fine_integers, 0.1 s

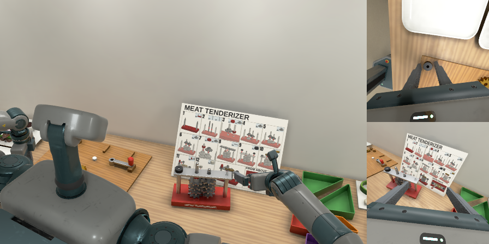R 608 -272 228, 65 53 -55, 63 -78 0, 128. L 376 579 22, 0 0 -100, 86 50 0, 44. Base. Camera -460 -565 1169, 73 39 -57, 49 -87 2
60820,-27176,22821,-23694,-8410,-12865,12800,37561,57949,2210,-15676,-27224,55,4379,0,0,0

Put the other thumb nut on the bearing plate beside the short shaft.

60801,-27187,22830,-23686,-8403,-12868,12800,37539,57945,2219,-15677,-27224,56,379,-8,-2,5
